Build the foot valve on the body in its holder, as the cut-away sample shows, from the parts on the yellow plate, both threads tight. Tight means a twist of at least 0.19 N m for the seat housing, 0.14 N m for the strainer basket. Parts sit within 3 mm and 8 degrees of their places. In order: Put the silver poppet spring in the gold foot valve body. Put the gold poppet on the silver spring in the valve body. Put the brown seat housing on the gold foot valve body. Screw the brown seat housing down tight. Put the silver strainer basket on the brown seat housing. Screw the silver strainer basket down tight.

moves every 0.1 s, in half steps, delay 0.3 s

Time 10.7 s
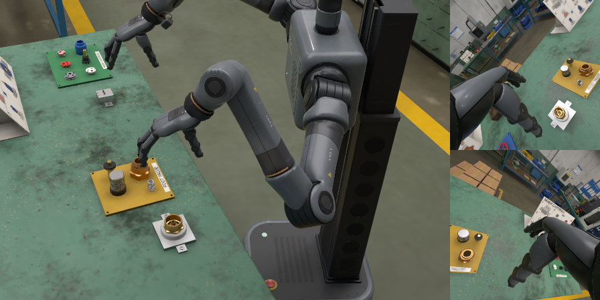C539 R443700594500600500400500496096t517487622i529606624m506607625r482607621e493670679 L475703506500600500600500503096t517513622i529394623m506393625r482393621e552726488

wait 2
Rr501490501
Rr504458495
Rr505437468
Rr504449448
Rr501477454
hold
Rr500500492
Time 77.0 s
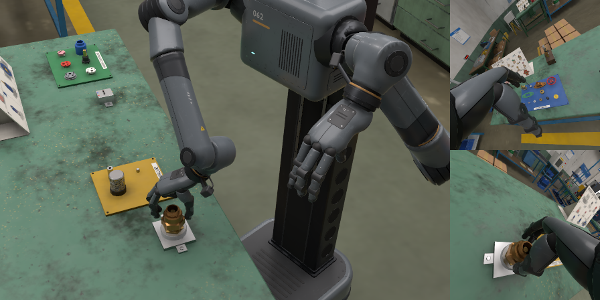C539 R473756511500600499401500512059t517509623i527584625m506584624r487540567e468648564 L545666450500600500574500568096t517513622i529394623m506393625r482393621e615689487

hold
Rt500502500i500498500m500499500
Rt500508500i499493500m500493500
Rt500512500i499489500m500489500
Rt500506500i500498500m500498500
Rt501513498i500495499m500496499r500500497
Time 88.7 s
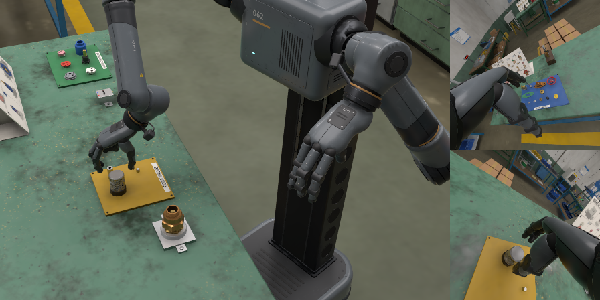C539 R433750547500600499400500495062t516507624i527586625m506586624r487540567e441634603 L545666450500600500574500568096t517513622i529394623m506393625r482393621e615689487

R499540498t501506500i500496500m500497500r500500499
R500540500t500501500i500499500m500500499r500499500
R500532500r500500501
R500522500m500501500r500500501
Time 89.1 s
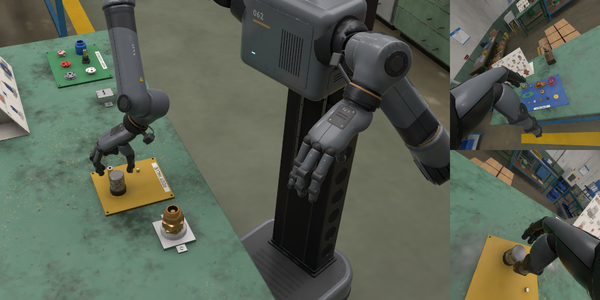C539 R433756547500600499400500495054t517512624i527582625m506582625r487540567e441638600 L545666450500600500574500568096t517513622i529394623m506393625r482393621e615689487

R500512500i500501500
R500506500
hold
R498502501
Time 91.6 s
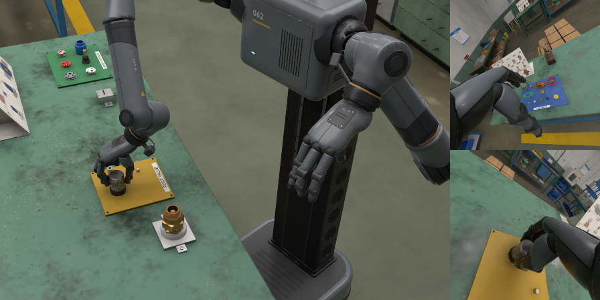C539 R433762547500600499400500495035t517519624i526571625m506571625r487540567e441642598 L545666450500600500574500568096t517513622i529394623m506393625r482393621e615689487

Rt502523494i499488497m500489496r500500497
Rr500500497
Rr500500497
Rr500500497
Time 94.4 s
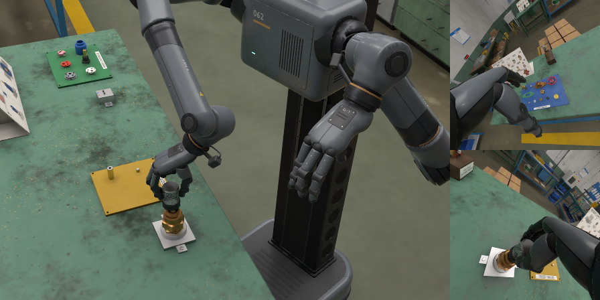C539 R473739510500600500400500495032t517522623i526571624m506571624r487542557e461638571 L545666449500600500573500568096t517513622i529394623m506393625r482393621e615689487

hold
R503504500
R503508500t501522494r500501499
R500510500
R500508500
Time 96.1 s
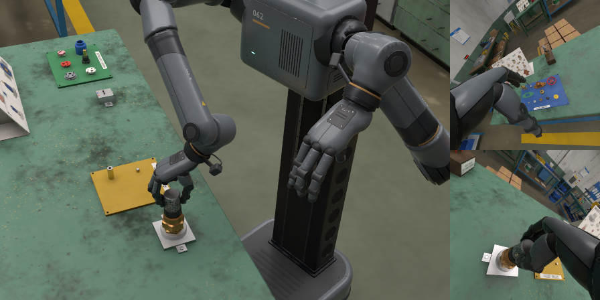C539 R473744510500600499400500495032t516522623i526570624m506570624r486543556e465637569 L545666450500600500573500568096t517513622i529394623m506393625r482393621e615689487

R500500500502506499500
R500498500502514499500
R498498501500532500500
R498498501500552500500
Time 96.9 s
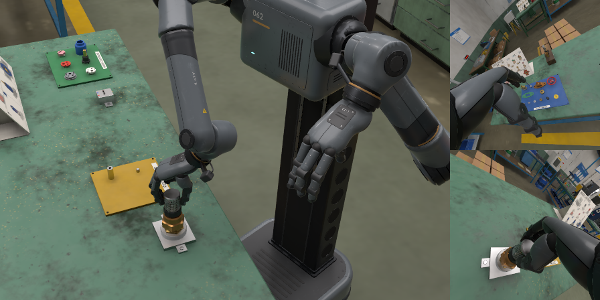C539 R473744510499600500409500541032t516522623i526570624m506571624r486543556e475636563 L545666449500600500574500568096t517513622i529394623m506393625r482393621e615689487

R498498501499610498500
R500498503499610498500e486558501
R497498502500610500500
R497500502500612500500
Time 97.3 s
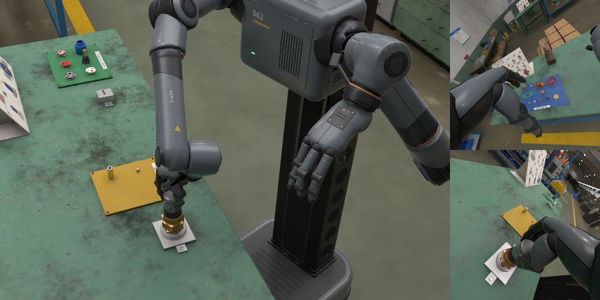C539 R473744510499600500459500591032t516522623i526570624m506571624r486543556e473651560 L545666449500600500574500568096t517513622i529394623m506393625r482393621e615689487

R497500502500612500500
R497500502500610500500
R498500504498612501500
R500500503497612500500e422482563
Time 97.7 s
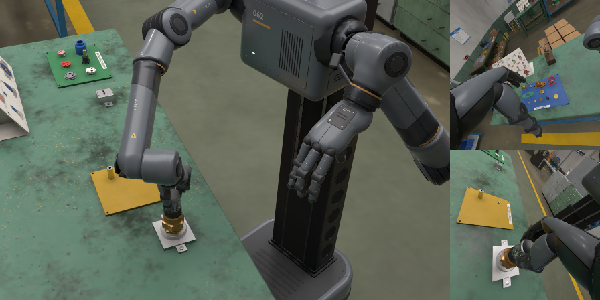C539 R473744511500600501548499587032t516522624i526570624m506571624r486543556e467661564 L545666449500600500574500568096t517513622i529394623m506393625r482393621e615689487

R500500503497612500500
R500502503499612498500
R500502503499612498500
R500502503498612501500e448464585
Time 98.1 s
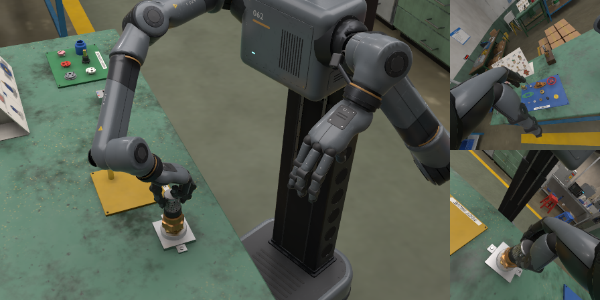C539 R473744511500600501594500533032t516522624i526570624m506571624r486543556e452659576 L545667450500600500574500568096t517513622i529394623m506393625r482393621e615689487

R500502503498612501500t504522494
R501502504498612501500
R501502502498612501500
R504502502498610501500
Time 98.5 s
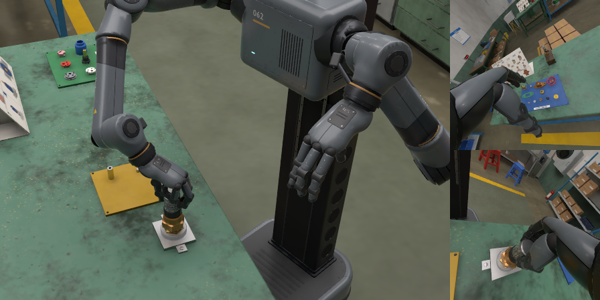C539 R473744511501600502583500444032t516522624i526570624m506571624r486543556e441652593 L545666450500600500574500568096t517513622i529394623m506393625r482393621e615689487

R504500502498610501500
R506500501498610501500e568406437
R504500499500610503500
R503500500501608504500
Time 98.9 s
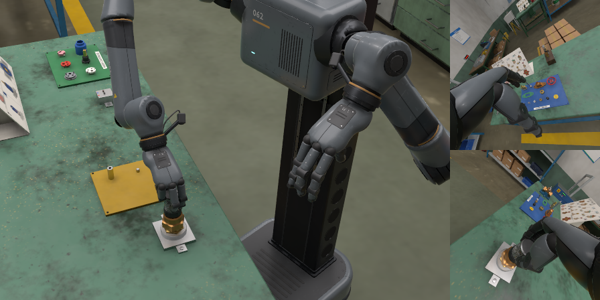C539 R474744511502600501524500403032t517522624i526570624m506570624r486543556e444636595 L545666450500600500574500568096t517513622i529394623m506393625r482393621e615689487

R500498500501608504500
R498500501501610504500e567492439
R500500500501610504500e516536461
R500500503502610503500e481572474
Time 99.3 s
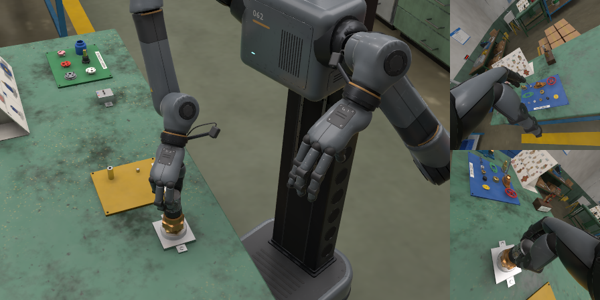C539 R473744510503600499446501416032t517522623i526570624m506570624r486543556e462623579 L545666450500600500574500568096t517513622i529394623m506393625r482393621e615689486

R501500504504602502500
R501500504504582502500
R504500502502558503500
R504498502502536503500
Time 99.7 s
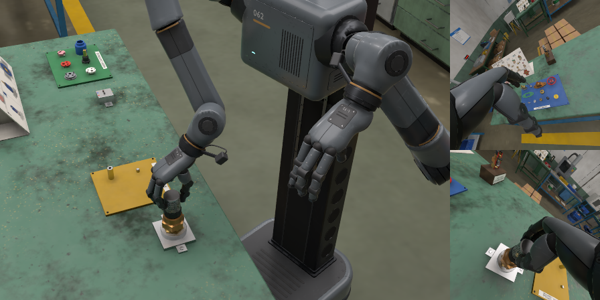C539 R473744510502600498402501480032t517522623i526570624m506570624r486543556e462634572 L545666450500600500574500568096t517513622i529394623m506393625r482393621e615689487

R501498502502518503500
hold
hold
hold
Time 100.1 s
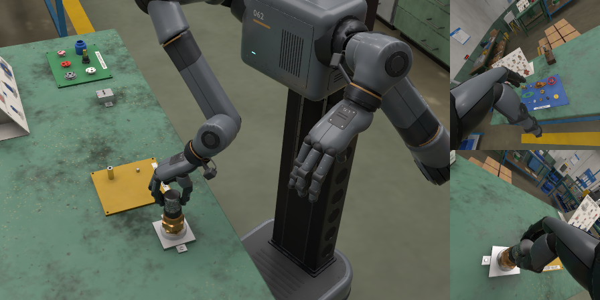C539 R473745510500600499401500512032t517522623i526570624m506570624r486543556e465638568 L545666450500600500574500568096t517513622i529394623m506393625r482393621e615689487

R500498500500500500500
Rt501513498i500493499m500495499
R500498500500496500500t500501500i500499500m500499500
R498498501500492500500t500499500i500501500m500501500
R498498501500490500500t500499500i500501500m500501500
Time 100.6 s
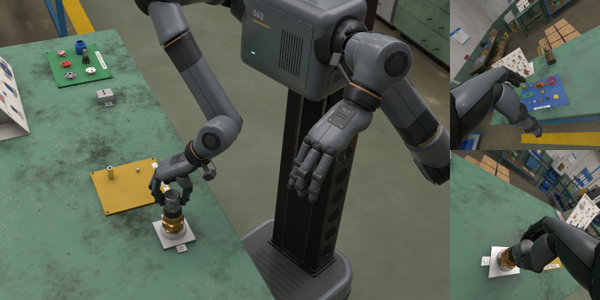C539 R473744510500600499401500512032t517522624i526570624m506570624r486543556e465638568 L545666450500600500574500568096t517513622i529394623m506393625r482393621e615689487

R501498502500480500500t500499500i500502500m500502500
R500498500500462500500t500498500i500503500m500503500
R498498501500438500500t500493500i501508500m500508500r500499503e485474523
R498498501500416500500t500493500i501508500m500508500r500499505
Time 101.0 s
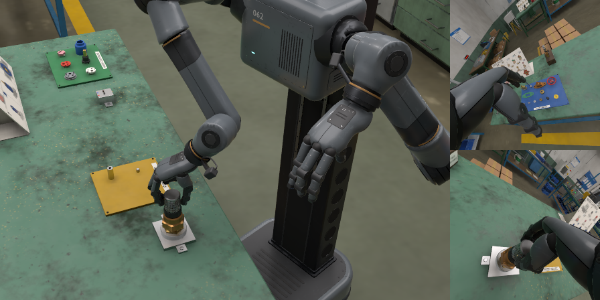C539 R473744510500600499400500503036t517519624i526572625m506572624r486543556e464637569 L545666449500600500574500568096t517513622i529394623m506393625r482393621e615689487

R501500502500400500500m500506500r500499505e451484555
R502500503499394498500m500503500r500499505
R501502504500394497500r500499505e432516576
R500502503499394498500r500499505
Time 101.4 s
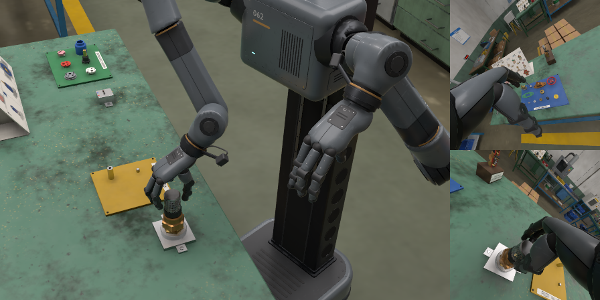C539 R473744510499600500415499448051t517512624i527581625m506580624r487542560e458632577 L545666450500600500574500568096t517513622i529394623m506393625r482393621e615689487

R498500501499394498500
R498500501499394498500
R500500500499394498500
R500502500499392498500
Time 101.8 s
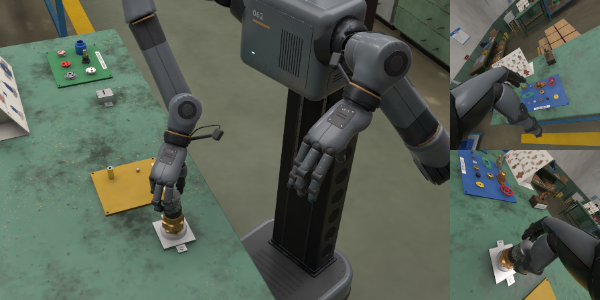C539 R473744511500600500476500403053t517512624i527581625m506581624r487540566e446634592 L545666450500600500574500568096t517513622i529394623m506393625r482393621e615689487

R498500501500394500500
R498500501502394499500e500534480
R500500500502394499500
R497502500502394499500
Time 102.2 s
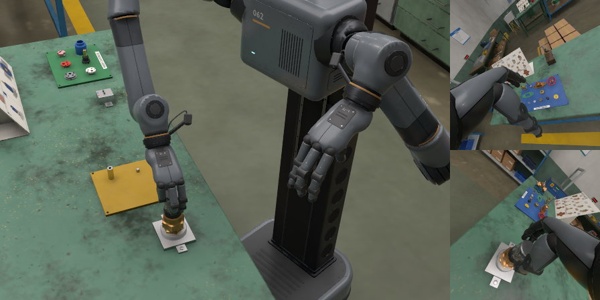C539 R474744511499600500560500420053t517512624i527581625m506581624r487540567e443639595 L545666450500600500574500568096t517513622i529394623m506393625r482393621e615689487

R499498498500394497500
R499498498502394499500
R502498499502394499500
R502498499500394500500
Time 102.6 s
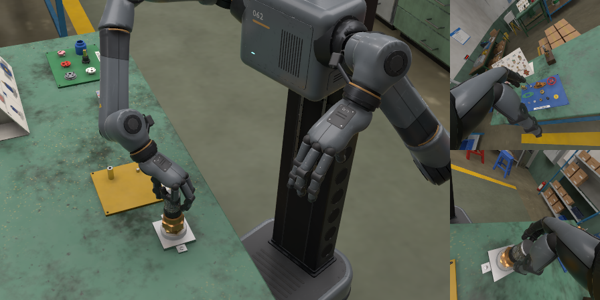C539 R473744511500600500599500486053t517512624i527581625m506581624r487540567e446647586 L545666450500600500574500568096t517513622i529394623m506393625r482393621e615689487

R502500499501394502500
R502500499501394502500e561540441
R502500499501394502500e557536452
R500500500501394502500
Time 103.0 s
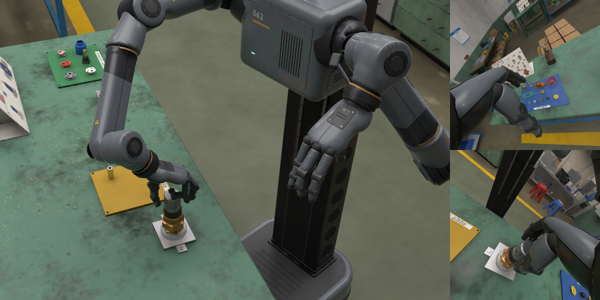C539 R473744512500600500580500560053t517512624i527581625m506581624r487540567e457655571 L545666450500600500574500568096t517513622i529394623m506393625r482393621e615689487

R502500499501394502500
R503498498501394502500
R503498498501394502500e528468485
R502500499500392500500
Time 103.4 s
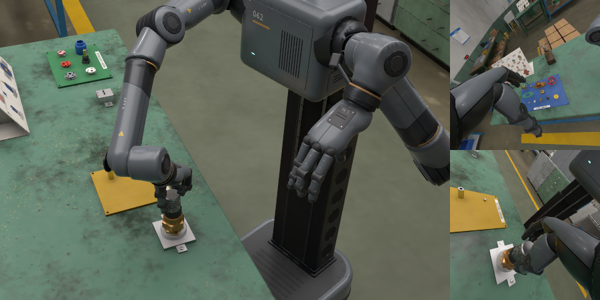C539 R472744511500600500524500597053t517512624i527581625m506581624r487540567e468658563 L545666449500600500574500568096t517513622i529394623m506393625r482393621e615689486

R500500500500394500500e503458500
R502498499500394500500
R502498496500394500500
R502498499500394500500
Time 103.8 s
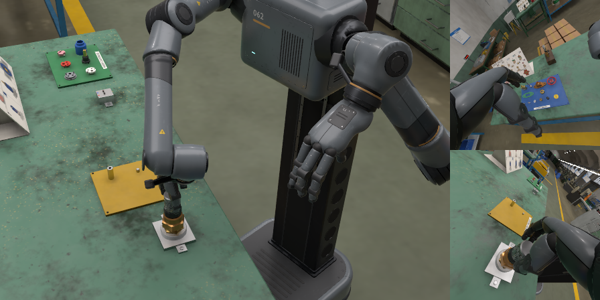C539 R472744511500600500448500585053t517512624i527581625m506581624r487540567e472650561 L545667450500600500574500568096t517513622i529394623m506393625r482393621e615689487

R503498500500404500500e476458525
R503498500498422501500
R500500500498442501500
R500500500500464500500
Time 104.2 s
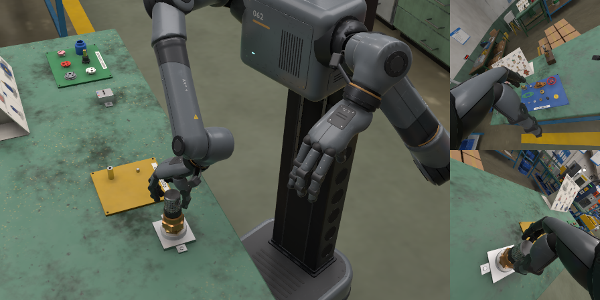C539 R473744511500600500403500525053t517512624i527581625m506581624r487540567e469639565 L545666449500600500574500568096t517513622i529394623m506393625r482393621e615689487

R500500500500482500500
R500498500500492500500
hold
hold
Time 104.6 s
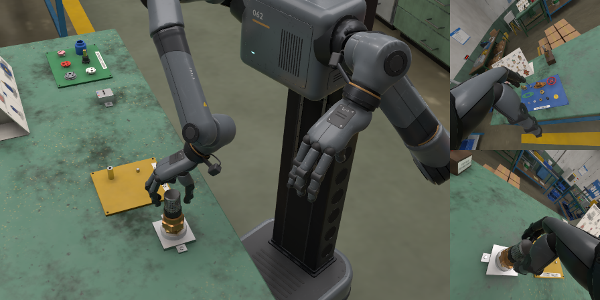C539 R473744511500600500400500494053t517512624i527581625m506581624r487540567e467635568 L545666450500600500574500568096t517513622i529394623m506393625r482393621e615689487

hold
Rt500505500i500495500m500495500
Rt500511500i499489500m500490500
Rt500503500i500499500m500499500
Rt501510498i500496499m500496499r500500498
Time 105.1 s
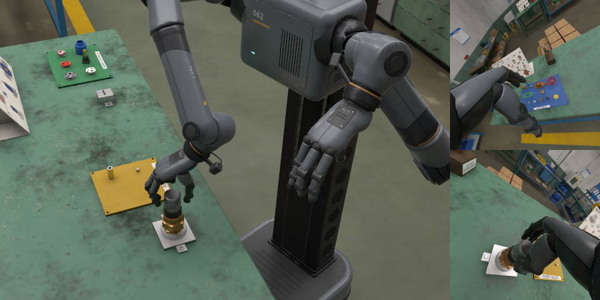C539 R473744511500600500400500493053t517512624i527581625m506581624r487540567e467634568 L545666450500600500574500568096t517513622i529394623m506393625r482393621e615689487

Rt500502500i500496500m500496500r500499500
Rt500499500i500495500m500496500r500500501
Ri500496500m500496500r500500501
Rt501509498i500498499m500498499r500500499
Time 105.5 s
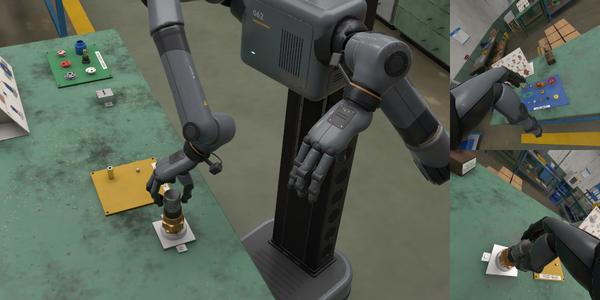C539 R473744511500600500400500493038t517520623i526575624m506575624r487540566e467635568 L545666450500600500574500568096t517513622i529394623m506393625r482393621e615689487

Rt501514498i500496499m500496499r500500497
R500500500t501512498m500498499
R500500500500506500500t501512498i500494499m500496499r500500497
R497500500500514500500t501514497i499493498m500495498r500500497
R497500500500530500500m500494498r500500497
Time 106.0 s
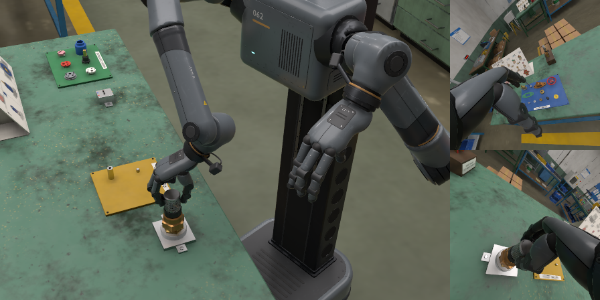C539 R473744511500600500400500493033t517522623i526572624m506571624r487540564e467635568 L545666450500600500574500568096t517513622i529394623m506393625r482393621e615689487

R498502501500550500500t502517496i499491498m500492498r500500497
R498502501500572500500t502518496r500500497
R498502501500594500500t503521495i499490498m500491497
R498502501500608500500t503523494i499489498m500490497r500501498
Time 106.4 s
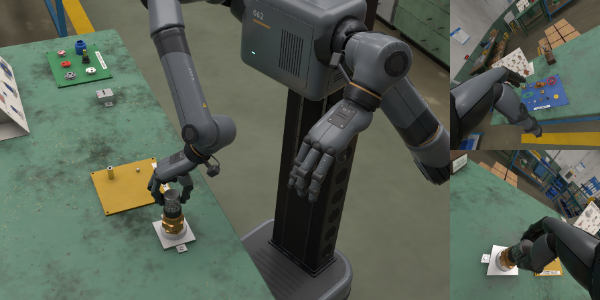C539 R473744510500600500400500510033t516522623i526571624m506571624r487540561e468638566 L545666450500600500574500568096t517513622i529394623m506393625r482393621e615689487

R498502501500612500500
R497502502500612500500r500501499
R497502502500612500500m500491497r500501499
R500502503500612500500t504522495i499490498r500501499
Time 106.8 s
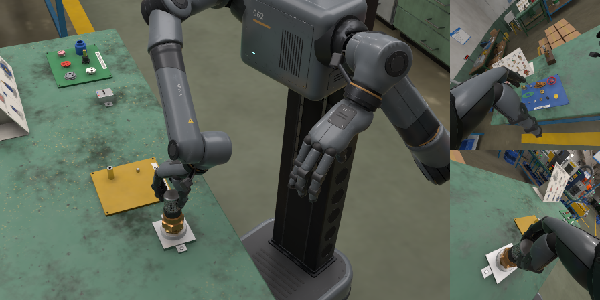C539 R473744511500600499431500572032t516522623i526571624m506570624r487541558e470651562 L545666449500600500573500568096t517513622i529394623m506393625r482393621e615689487

R500504503500612500500t504520495m500492497r500501499
R497504502500612500500t504519496i499491498m500492498r500501499
R498502501499612498500t503518496m500493498
R498502504499614498500i499492498
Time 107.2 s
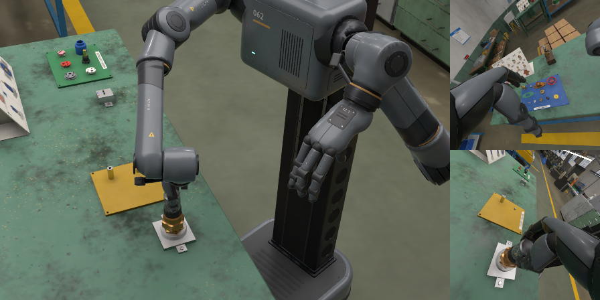C539 R473744511499600500506500600032t516522623i526571624m506570624r487542557e467663564 L545666449500600500574500568096t517513622i529394623m506393625r482393621e615689487

R498504504499614498500t503517496e426496565
R500504503500612500500m500494498
R500504503500612500500
R500504503499614498500
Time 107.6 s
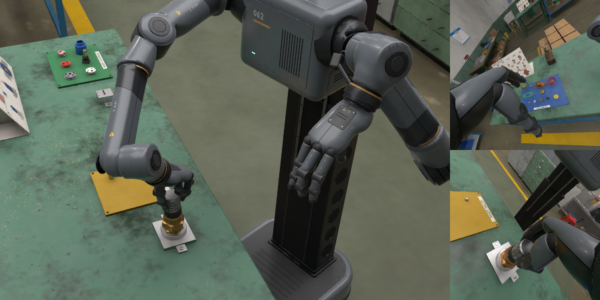C539 R473744511499600500578500563032t516522623i526571624m506570624r486543556e455666574 L545667449500600500574500568096t517513622i529394623m506393625r482393621e615689487

R500504503499614498500t504520496i499491498m500492498
R500504503499614498500t504521495i499490498
R501504504497612500500m500491498
R502504503498610501500t503520495
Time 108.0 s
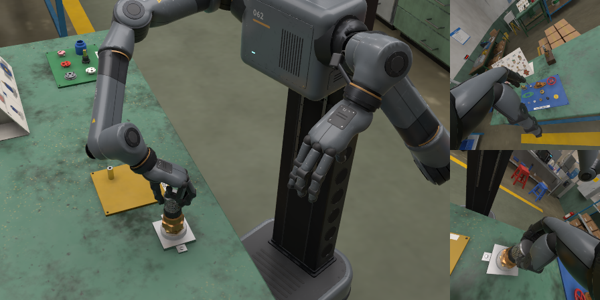C539 R473744511500600501599501485032t516522623i526571624m506570624r486543556e441662592 L545666450500600500574500568096t517513622i529394623m506393625r482393621e615689487

R504504502500608500500
R506504501499600498500t503519496m500492498
R507504500499588498500e585362412
R504504502500582500500t503518496i499491498m500493498e608382403
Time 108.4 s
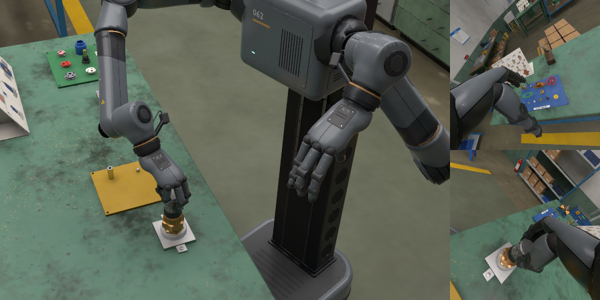C539 R473744511500600501556501417032t517522623i526571624m506570624r486543556e439648600 L545666450500600500574500568096t517513622i529394623m506393625r482393621e615689487

R500502500500578503500t504518496e602418419
R498504501500574503500t504517496i499492498e582452439
R496504505501570504500m500494498e574470449
R496504505502570503500
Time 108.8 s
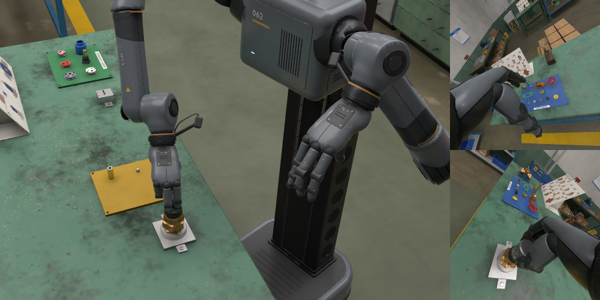C539 R474744510502600500488500401032t516522623i526571624m506570624r486543556e457624583 L545666450500600500574500568096t517513622i529394623m506393625r482393621e615689487

R498504501501576502500
R502502499500582503500t503518496e590490450
R500502497501588504500t503520495i499491498m500493498e547512466
R500504500500598503500e490540480
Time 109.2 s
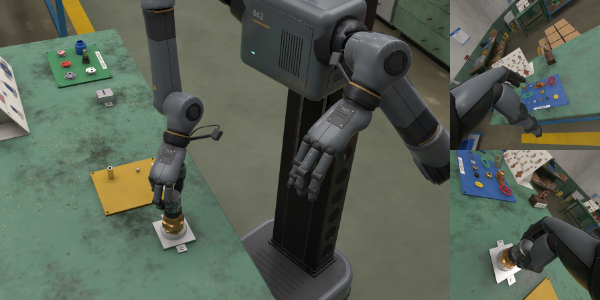C539 R473744511502600500445501417032t517522623i526571624m506570624r486543556e474618573 L545666450500600500574500568096t517513622i529394623m506393625r482393621e615689487

R499504506501598502500t504520495e462560485
R497504507504584502500i499490498e463562487
R500504503504562502500
R500502500503540500500
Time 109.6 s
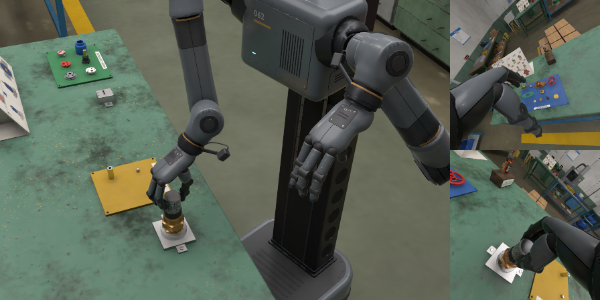C539 R473744510501600498405500470032t516522623i526571624m506570624r486543556e475625568 L546666450500600500573500568096t517513622i529394623m506393625r482393621e615689487

R500502500501522502500
hold
hold
hold
